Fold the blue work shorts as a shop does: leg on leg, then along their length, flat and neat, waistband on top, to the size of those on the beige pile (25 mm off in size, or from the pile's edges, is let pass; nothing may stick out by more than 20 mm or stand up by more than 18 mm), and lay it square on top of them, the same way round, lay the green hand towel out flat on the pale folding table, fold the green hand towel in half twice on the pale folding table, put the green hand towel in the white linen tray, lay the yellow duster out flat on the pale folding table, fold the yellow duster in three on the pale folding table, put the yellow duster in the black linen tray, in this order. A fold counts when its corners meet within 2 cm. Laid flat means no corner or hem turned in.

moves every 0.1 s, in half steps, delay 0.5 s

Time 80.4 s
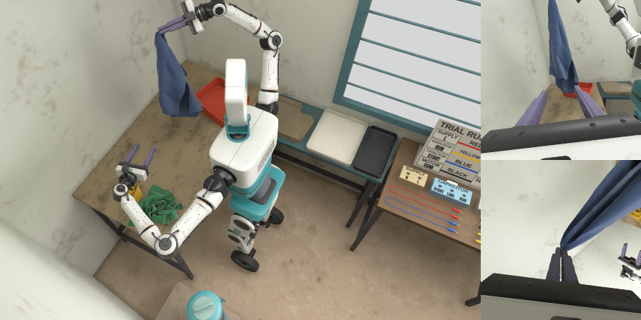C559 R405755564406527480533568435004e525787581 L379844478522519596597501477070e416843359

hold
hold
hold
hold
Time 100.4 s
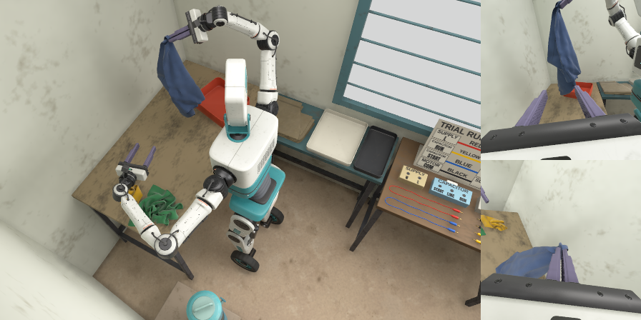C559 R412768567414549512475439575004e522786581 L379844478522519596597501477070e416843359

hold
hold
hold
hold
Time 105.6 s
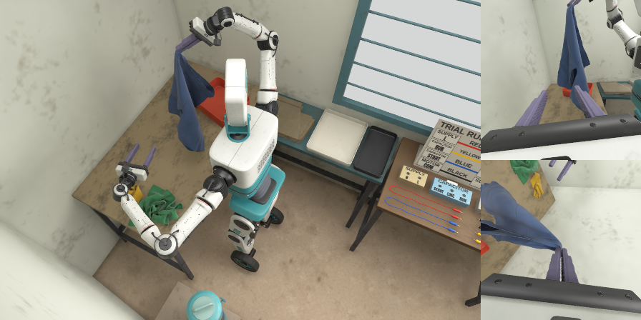C559 R421774555418557496444419481004e521790585 L379844478522519596597501477070e416843359

hold
hold
hold
hold
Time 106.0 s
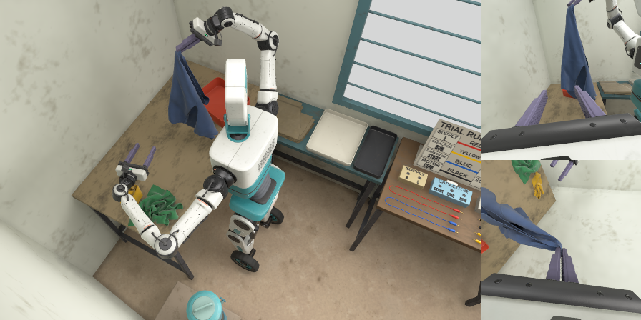C559 R422774555418557496445419481004e522790585 L379844478522519596597501477070e416843359

hold
hold
hold
hold
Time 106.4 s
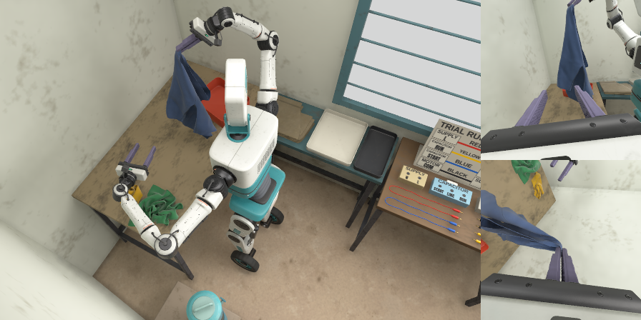C559 R422774555418557496445419481004e522790585 L379844478522519596597501477070e416843359

hold
hold
hold
hold
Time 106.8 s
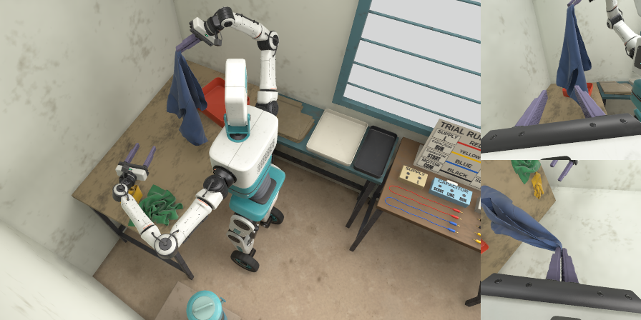C559 R422774555418557496445419481004e522790585 L379844478522519596597501477070e416843359

hold
hold
hold
hold
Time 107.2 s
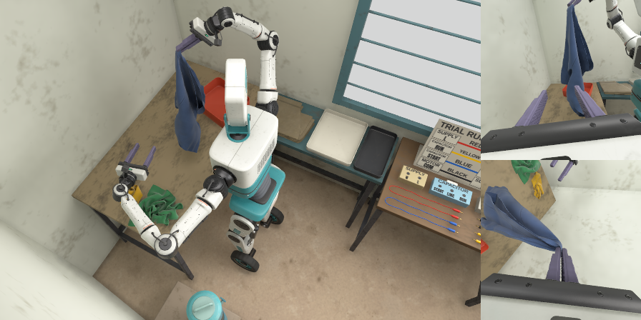C559 R422774555418557496445419481004e522790585 L379844478522519596597501477070e416843359

hold
hold
hold
hold
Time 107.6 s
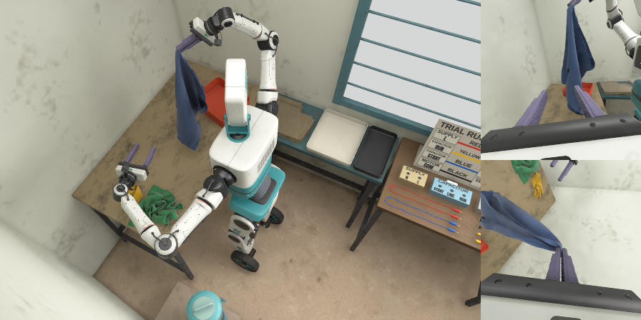C559 R422774555418557496445419481004e522790585 L379844478522519596597501477070e416843359

hold
hold
hold
hold
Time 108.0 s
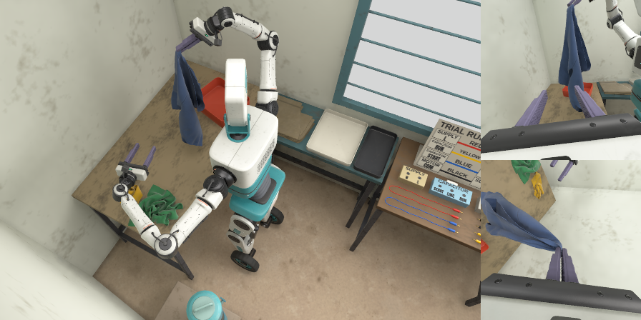C559 R422774555418557496445419481004e522790585 L379844478522519596597501477070e416843359

hold
hold
hold
hold
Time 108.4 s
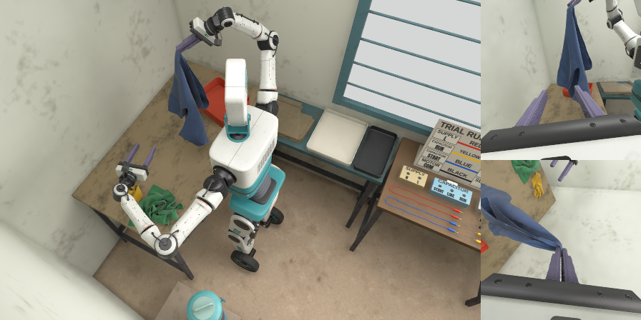C559 R422774555418557496445419481004e522790585 L379844478522519596597501477070e416843359

hold
hold
hold
hold
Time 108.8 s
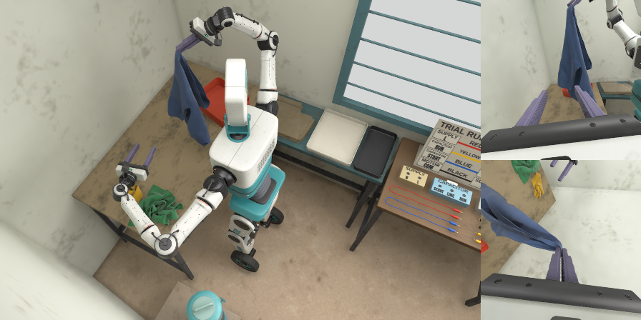C559 R422774555418557496445419481004e522790585 L379844478522519596597501477070e416843359

hold
hold
hold
hold
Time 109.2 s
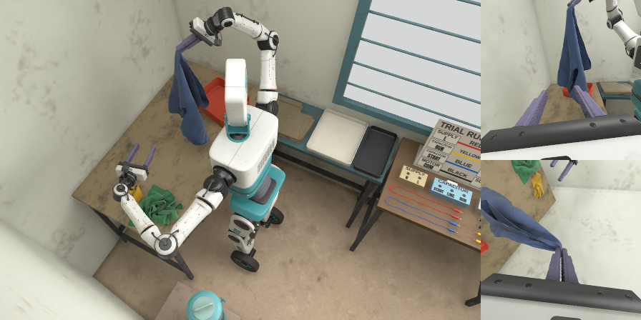C559 R422774555418557496445419481004e522790585 L379844478522519596597501477070e416843359

hold
hold
hold
hold
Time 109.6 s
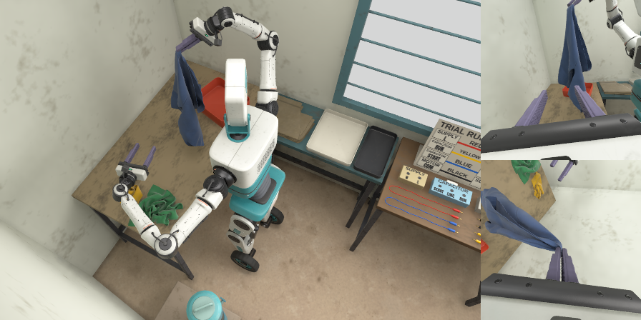C559 R422774555418557496445419481004e522790585 L379844478522519596597501477070e416843359

hold
hold
hold
hold
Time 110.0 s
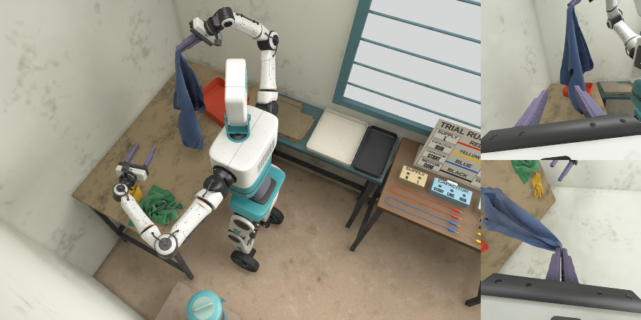C559 R422774555418557496445419481004e522790585 L379844478522519596597501477070e416843359

hold
hold
hold
hold
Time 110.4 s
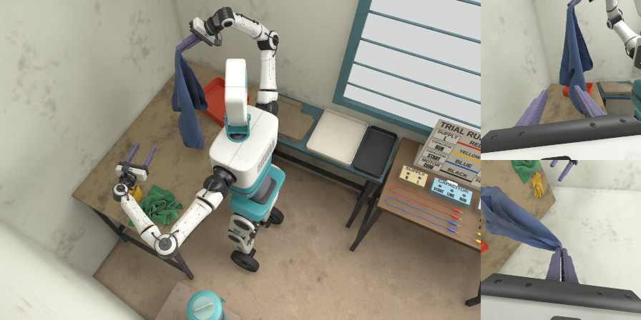C559 R422774555418557496445419481004e522790585 L379844478522519596597501477070e416843359

hold
hold
hold
hold
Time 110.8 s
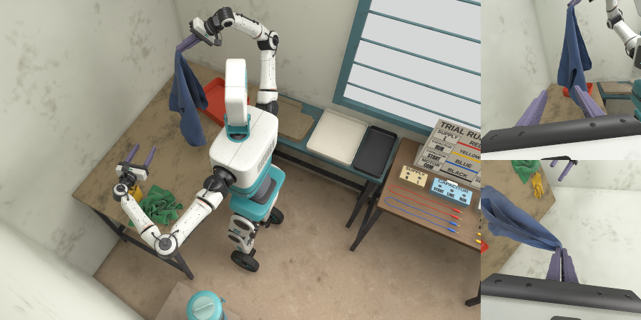C559 R422774555418557496445419481004e522790585 L379844478522519596597501477070e416843359

hold
hold
hold
hold
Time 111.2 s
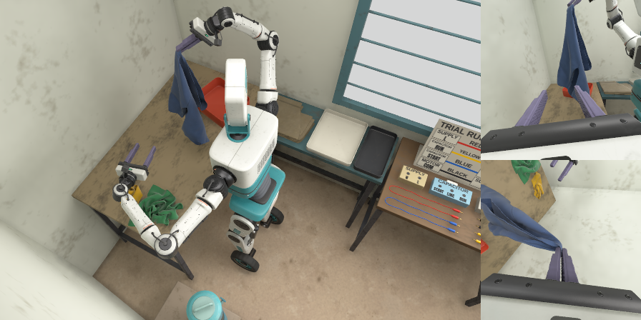C559 R422774555418557496445419481004e522790585 L379844478522519596597501477070e416843359

hold
hold
hold
hold
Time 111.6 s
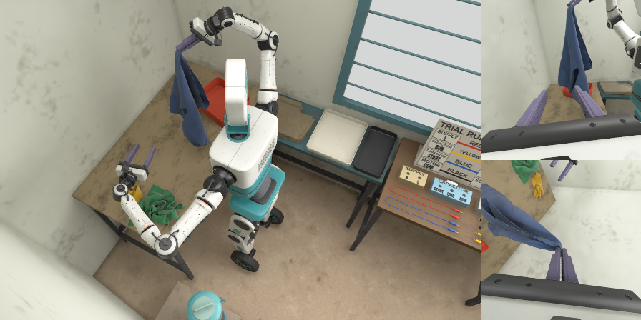C559 R422774555418557496445419481004e522790585 L379844478522519596597501477070e416843359

hold
hold
hold
hold
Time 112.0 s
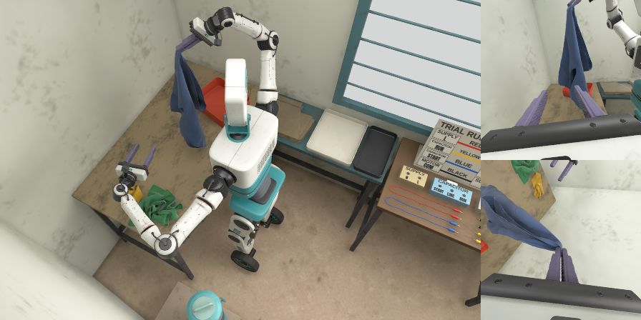C559 R422774555418557496445419481004e522790585 L379844478522519596597501477070e416843359

hold
hold
hold
hold
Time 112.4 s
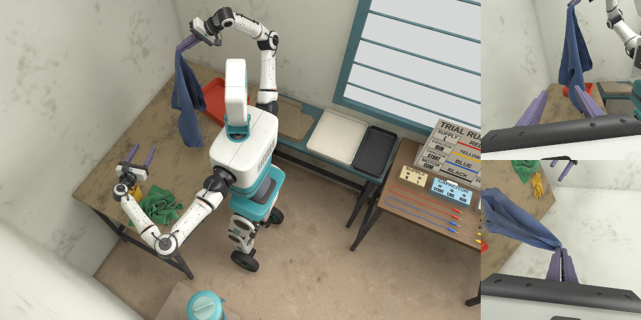C559 R422774555418557496445419481004e522790585 L379844478522519596597501477070e416843359

hold
hold
hold
hold
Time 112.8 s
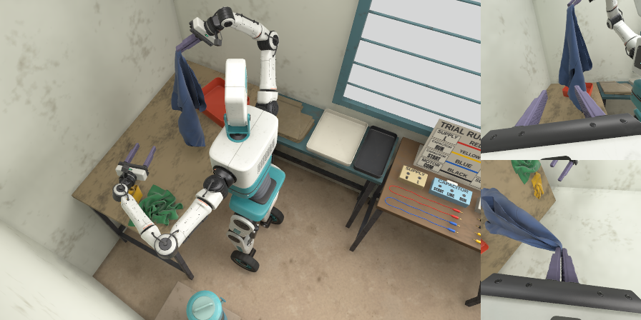C559 R422774555418557496445419481004e522790585 L379844478522519596597501477070e416843359

hold
hold
hold
hold
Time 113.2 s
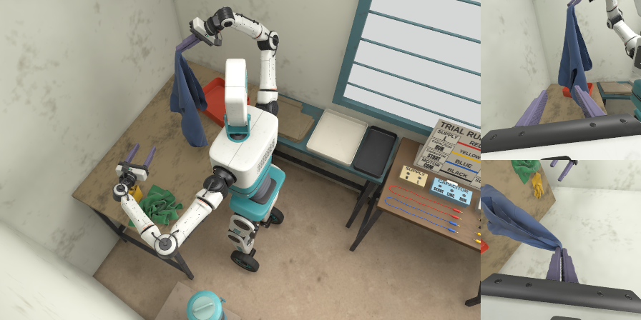C559 R422774555418557496445419481004e522790585 L379844478522519596597501477070e416843359

hold
hold
hold
hold
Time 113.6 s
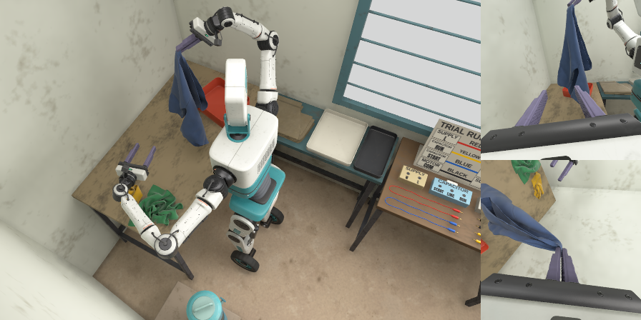C559 R422774555418557496445419481004e522790585 L379844478522519596597501477070e416843359

hold
hold
hold
hold
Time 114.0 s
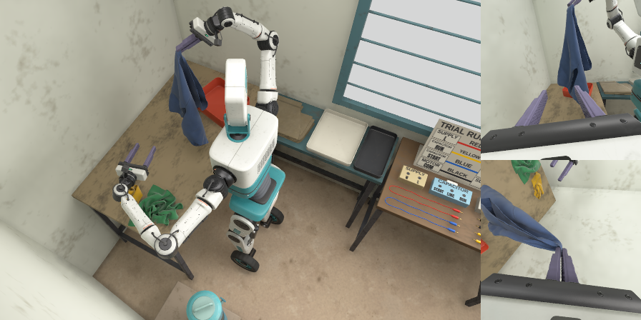C559 R422774555418557496445419481004e522790585 L379844478522519596597501477070e416843359

hold
hold
hold
hold
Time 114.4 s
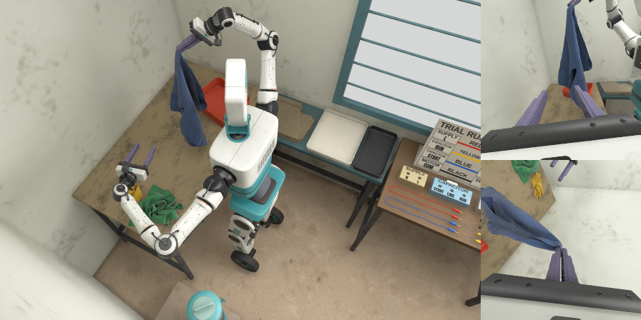C559 R422774555418557496445419481004e522790585 L379844478522519596597501477070e416843359

hold
hold
hold
hold
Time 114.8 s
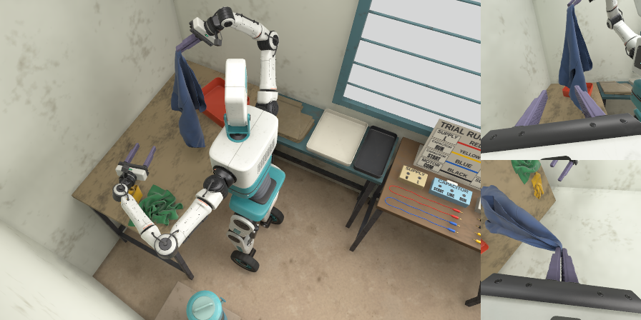C559 R422774555418557496445419481004e522790585 L379844478522519596597501477070e416843359

hold
hold
hold
hold
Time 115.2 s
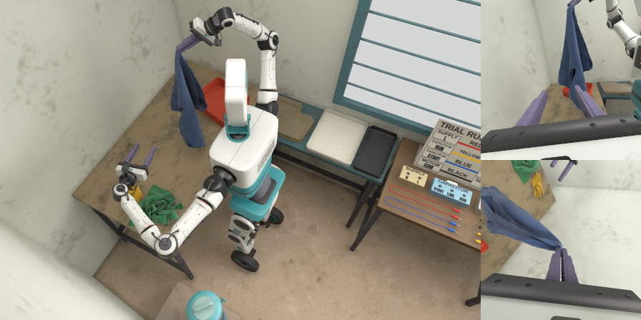C559 R422774555418557496445419481004e522790585 L379844478522519596597501477070e416843359

hold
hold
hold
hold
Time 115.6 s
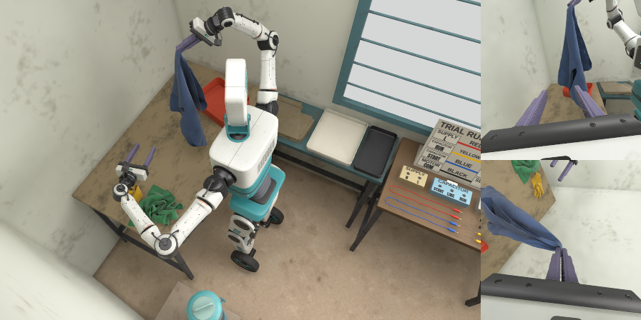C559 R422774555418557496445419481004e522790585 L379844478522519596597501477070e416843359

hold
hold
hold
hold
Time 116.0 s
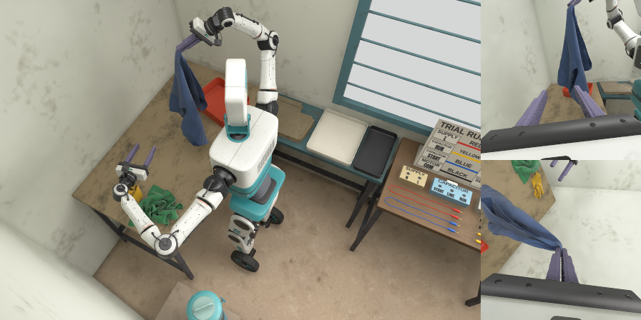C559 R422774555418557496445419481004e522790585 L379844478522519596597501477070e416843359

hold
hold
hold
hold
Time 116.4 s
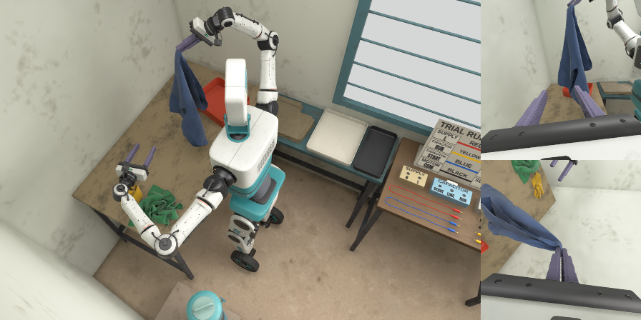C559 R422774555418557496445419481004e522790585 L379844478522519596597501477070e416843359

hold
hold
hold
hold
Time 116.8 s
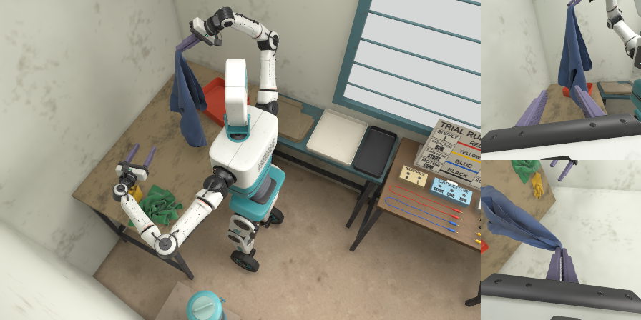C559 R422774555418557496445419481004e522790585 L379844478522519596597501477070e416843359

hold
hold
hold
hold
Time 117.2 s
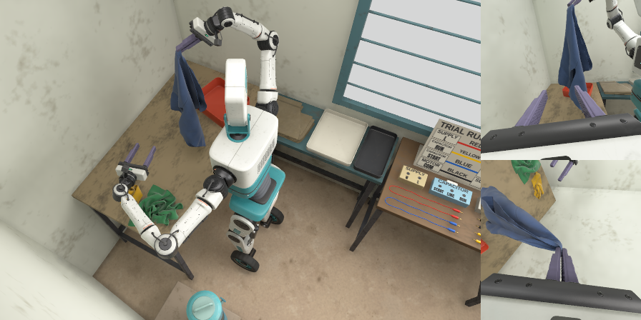C559 R422774555418557496445419481004e522790585 L379844478522519596597501477070e416843359

hold
hold
hold
hold
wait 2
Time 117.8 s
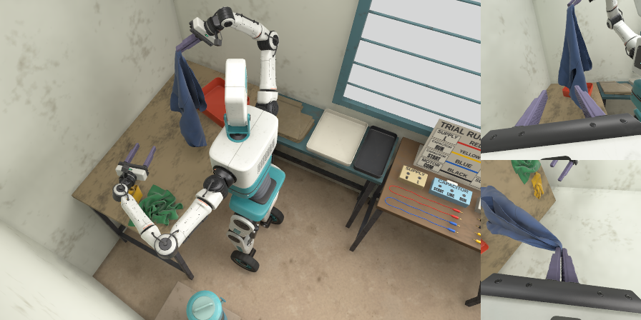C559 R422774555418557496445419481004e522790585 L379844478522519596597501477070e416843359

hold
hold
hold
hold
